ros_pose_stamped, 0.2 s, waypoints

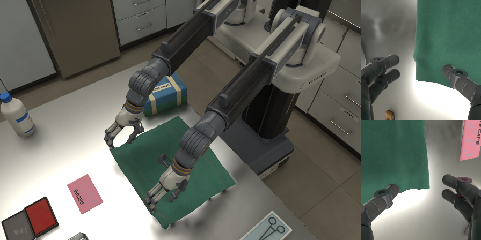R 789 104 943, 47 1 -88, 88 0 47, 60, tips 0 -39 145, 12 38 147, -12 38 147. L 788 375 942, 47 0 -88, -88 0 -47, 60, tips 0 39 145, 12 -38 147, -12 -38 147. Camera 963 734 1810, -36 -53 -77, -82 57 0
right_pose: {position: {x: 0.7892, y: 0.1040, z: 0.9428}, orientation: {x: 0.685, y: 0.687, z: 0.173, w: 0.168}}
right_gripper: {position: 0.0600}
right_thumb: {thumb_x: 0.0000, thumb_y: -0.0395, thumb_z: 0.1455}
right_index: {index_x: 0.0115, index_y: 0.0375, index_z: 0.1468}
right_middle: {middle_x: -0.0115, middle_y: 0.0376, middle_z: 0.1468}
left_pose: {position: {x: 0.7882, y: 0.3753, z: 0.9423}, orientation: {x: -0.685, y: 0.687, z: -0.171, w: 0.172}}
left_gripper: {position: 0.0597}
left_thumb: {thumb_x: 0.0000, thumb_y: 0.0392, thumb_z: 0.1455}
left_index: {index_x: 0.0115, index_y: -0.0376, index_z: 0.1468}
left_middle: {middle_x: -0.0115, middle_y: -0.0378, middle_z: 0.1466}

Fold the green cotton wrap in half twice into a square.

right_pose: {position: {x: 0.7843, y: 0.1042, z: 0.9575}, orientation: {x: 0.685, y: 0.688, z: 0.173, w: 0.168}}
right_gripper: {position: 0.0622}
right_thumb: {thumb_x: 0.0000, thumb_y: -0.0398, thumb_z: 0.1455}
right_index: {index_x: 0.0115, index_y: 0.0385, index_z: 0.1468}
right_middle: {middle_x: -0.0115, middle_y: 0.0386, middle_z: 0.1468}
left_pose: {position: {x: 0.7833, y: 0.3770, z: 0.9563}, orientation: {x: -0.685, y: 0.687, z: -0.171, w: 0.172}}
left_gripper: {position: 0.0613}
left_thumb: {thumb_x: 0.0000, thumb_y: 0.0399, thumb_z: 0.1455}
left_index: {index_x: 0.0115, index_y: -0.0385, index_z: 0.1468}
left_middle: {middle_x: -0.0115, middle_y: -0.0387, middle_z: 0.1466}
